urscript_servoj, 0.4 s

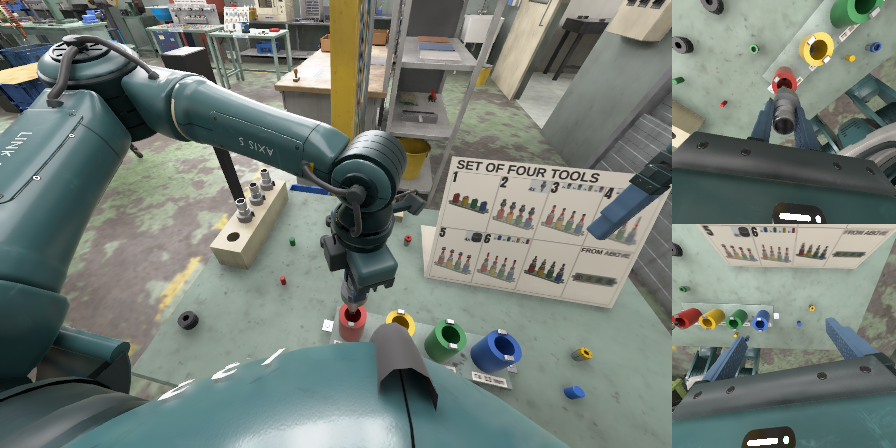R joints 113 68 -90 110 -74 107 -151, 390 -325 1100, 0 0 -100, 26 -97 0, 110. L joints 103 21 -97 123 -80 82 -140, 302 27 979, -1 1 -100, -87 -50 0, 27. Torso joints 386. Base. Head 12 46. Camera 109 17 1315, 68 14 -72, 21 -98 0
servoj([1.9741, 1.1939, -1.5662, 1.9210, -1.2906, 1.8737, -2.6296]) # right
rq_move(0) # right
servoj([1.8008, 0.3655, -1.6860, 2.1463, -1.3966, 1.4342, -2.4386]) # left
rq_move(192) # left
set_torso([0.386])
set_base([0.000, 0.000, 0.0000])
set_head([0.2080, 0.8011])

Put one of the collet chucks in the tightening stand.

servoj([1.9698, 1.1974, -1.5683, 1.9262, -1.2942, 1.8682, -2.6294]) # right
servoj([1.7258, 0.3539, -1.7830, 2.1525, -1.5254, 1.3650, -2.4176]) # left
rq_move(213) # left
set_torso([0.389])
set_head([0.2064, 0.7995])
